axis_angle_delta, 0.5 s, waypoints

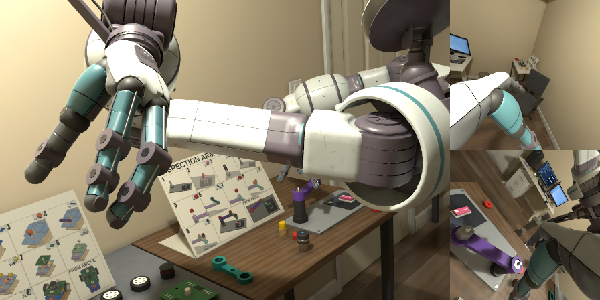R 656 -126 149, -8 34 -94, -97 -25 -1, 82, tips 21 -13 152, 22 123 155, 8 54 93. L -48 818 583, -8 71 -70, 99 10 0, 119, tips 21 14 152, 30 -130 154, 6 -130 154. Base. Camera -489 947 720, 79 -55 -27, -59 -80 -10

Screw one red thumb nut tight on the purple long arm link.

right position: -3.7 -6.1 1.0; rotation: -0.19 -0.10 0.98 22.0; gripper: 5.5; thumb: 0.0 2.0 0.1; index: 0.0 -1.8 0.0; middle: 0.0 0.0 0.0
left position: 0.0 0.0 0.0; thumb: 0.0 0.0 0.0; index: 0.0 0.0 0.0; middle: 0.0 0.0 0.0
base: 0.0 0.0 0.0
